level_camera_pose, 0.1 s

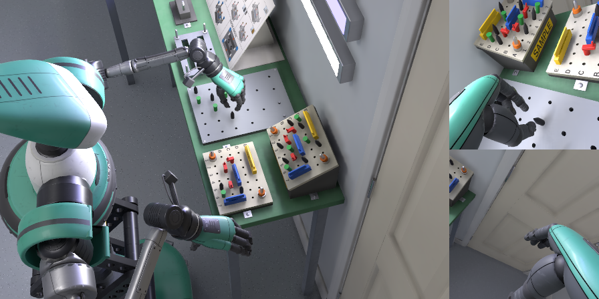R -69 1312 603, 0 100 0, 99 0 14, 96, tips 15 -12 123, 21 106 124, 4 106 125, -13 107 122, -28 104 102. L -49 1591 1197, 3 100 -3, -90 4 44, 9, tips 15 -30 124, 15 -64 126, 6 -44 74, -10 -41 66, -22 -39 60. Base. Camera 1652, -4 84 55, 100 4 0
R483828401500600500599500514096t500500500i500500500m500500500r500500500l500500500 L488898549503600497410504544009t500500500i500500500m500500500r500500500l500500500 B500500500

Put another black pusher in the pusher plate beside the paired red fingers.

L488900549503600498410504544009
